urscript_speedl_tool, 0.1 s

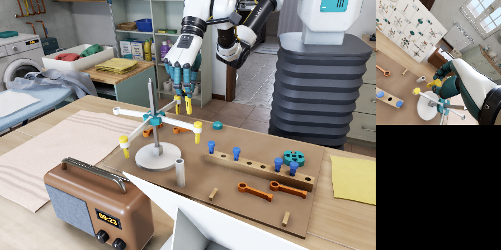R -9 277 673, -2 100 1, -44 0 -90, 15, tips 15 30 124, 24 58 125, 7 62 125, -10 43 56, -22 42 51. Base. Camera 553, -2 49 87, 100 4 0

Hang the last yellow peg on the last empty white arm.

speedl(in_tool([-0.266, 0.044, -0.064, 0.00, -0.03, 0.39]), a=5)
rq_move(253)
set_thumb([0.000, 0.000, 0.000])
set_index([0.000, 0.000, 0.000])
set_middle([0.000, 0.000, 0.000])
set_ring([0.000, 0.000, 0.000])
set_little([0.000, 0.000, 0.000])
set_base([0.000, 0.000, 0.00])
